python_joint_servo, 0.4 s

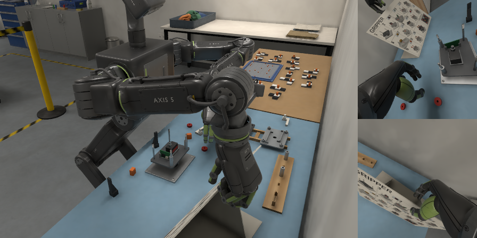R joints 118 48 -109 55 102 -96 15, 526 -422 279, -50 10 -86, 85 -15 -50, 30, tips 15 25 125, 24 70 125, 7 70 126, -10 40 66, -21 39 60. L joints 92 32 -100 133 57 -56 51, 325 -16 103, 0 0 -100, -49 87 0, 30, tips 15 -24 124, 24 -69 125, 7 -69 125, -10 -40 66, -21 -39 59. Torso joints 377. Base. Camera 649 -815 673, -42 76 -50, 88 48 -2
right.servo_j([2.058, 0.839, -1.902, 0.952, 1.782, -1.671, 0.263])
right.gripper.move(0.030)
right.move_thumb(0.015, 0.025, 0.125)
right.move_index(0.024, 0.070, 0.125)
right.move_middle(0.007, 0.070, 0.126)
right.move_ring(-0.010, 0.040, 0.066)
right.move_little(-0.021, 0.039, 0.060)
left.servo_j([1.611, 0.562, -1.753, 2.319, 0.991, -0.970, 0.891])
left.gripper.move(0.030)
left.move_thumb(0.015, -0.024, 0.124)
left.move_index(0.024, -0.069, 0.125)
left.move_middle(0.007, -0.069, 0.125)
left.move_ring(-0.010, -0.040, 0.066)
left.move_little(-0.021, -0.039, 0.059)
torso.move(0.377)
base.move(0.000, 0.000, 0.000)

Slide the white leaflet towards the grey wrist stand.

right.servo_j([2.042, 0.908, -1.898, 1.079, 1.765, -1.634, 0.322])
right.move_middle(0.006, 0.070, 0.126)
right.move_little(-0.021, 0.039, 0.059)
left.servo_j([1.611, 0.563, -1.753, 2.319, 0.991, -0.969, 0.890])
left.move_ring(-0.010, -0.040, 0.065)
